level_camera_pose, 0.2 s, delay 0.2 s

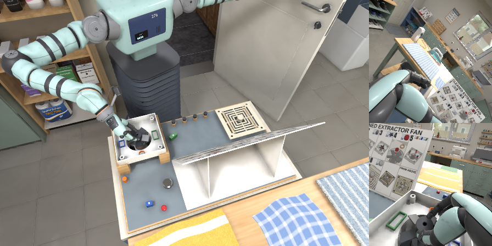R -180 661 440, 54 82 17, 31 -1 -95, 14, tips 14 20 104, 13 57 105, 6 37 53. L 377 352 897, -60 10 -80, -76 -40 52, 81, tips 13 10 103, 18 -89 104, 3 -89 105. Base. Camera 1630, 0 80 60, 100 1 0
R455665360554582517531499405014t500500500i500500500m500500500 L594588474440510420424460552081t500500500i500500500m500500500 B500500500

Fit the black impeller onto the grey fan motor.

R455670360554582517531499405000t502516495i502484495
